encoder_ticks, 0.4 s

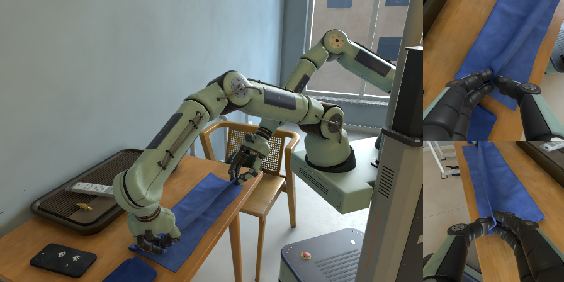R joints -56 70 23 96 48 5 -9, 140 497 787, -27 65 -71, 92 39 1, 0, tips 0 -9 178, 15 8 179, -15 7 179. L joints 101 43 -28 60 12 104 -93, -102 826 788, 39 -13 -91, -30 -95 1, 0, tips 0 9 177, 15 -10 178, -15 -9 178. Torso joints 400. Camera -782 873 1384, 87 -26 -41, -30 -95 -4
1415,2848,2308,3144,2597,2103,1945,0,0,-9,178,15,8,179,-15,7,179,3202,2538,1734,2728,2179,3232,995,0,0,9,177,15,-10,178,-15,-9,178,400

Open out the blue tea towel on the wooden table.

1415,2848,2308,3143,2597,2104,1945,0,0,4,172,15,-3,174,-15,-3,174,3184,2545,1719,2703,2134,3247,1011,0,0,0,173,15,-4,176,-15,-1,175,400
